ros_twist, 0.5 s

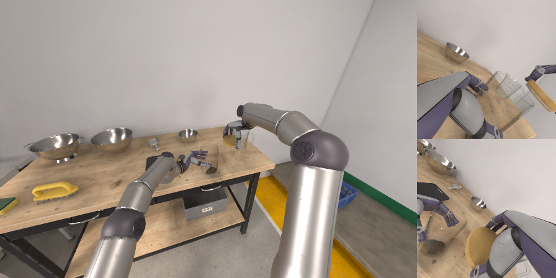R 551 -484 194, 16 -2 -99, 99 -2 16, 90, tips 16 1 137, 28 107 138, 5 109 138, -16 102 134. L 599 -357 87, -30 -92 -27, -95 31 -1, 91, tips 17 0 137, 28 -109 139, 6 -107 138, -17 -104 134. Camera 48 -46 571, 75 -44 -49, -50 -86 0

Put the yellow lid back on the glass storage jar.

right_twist: {linear: {x: 0.063, y: 0.186, z: 0.074}, angular: {x: 0.00, y: -0.05, z: -0.10}}
right_gripper: {position: 0.075}
right_thumb: {thumb_x: 0.000, thumb_y: 0.000, thumb_z: 0.000}
right_index: {index_x: 0.000, index_y: 0.000, index_z: 0.000}
right_middle: {middle_x: 0.000, middle_y: 0.000, middle_z: 0.000}
right_ring: {ring_x: 0.000, ring_y: 0.000, ring_z: 0.000}
left_twist: {linear: {x: 0.000, y: 0.000, z: 0.000}, angular: {x: 0.00, y: 0.00, z: 0.00}}
left_gripper: {position: 0.077}
left_thumb: {thumb_x: 0.000, thumb_y: 0.000, thumb_z: 0.000}
left_index: {index_x: 0.000, index_y: 0.000, index_z: 0.000}
left_middle: {middle_x: 0.000, middle_y: 0.000, middle_z: -0.002}
left_ring: {ring_x: 0.000, ring_y: -0.004, ring_z: -0.001}
